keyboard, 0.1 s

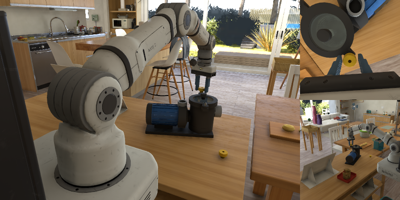R 259 338 1028, 0 100 0, -71 0 70, 42. Base. Camera 528, 0 36 93, 100 -1 0

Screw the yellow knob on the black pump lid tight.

> x40
